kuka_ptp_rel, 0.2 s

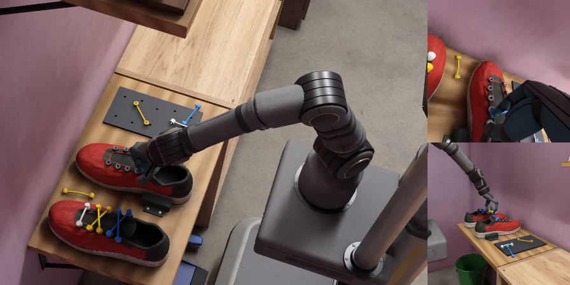R joints -46 20 -23 114 -30 36 82, 464 124 111, -11 8 -99, 81 -56 -14, 6, tips 13 26 104, 13 52 105, 6 37 62. Torso joints 458. Base. Camera 217 901 1515, 7 -54 -84, -95 -30 11

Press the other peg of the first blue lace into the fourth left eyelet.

PTP_REL {A1 -1.50, A2 0.98, A3 -1.11, A4 -0.32, A5 -2.54, A6 -0.46, A7 2.86}
GRIP(6.9)
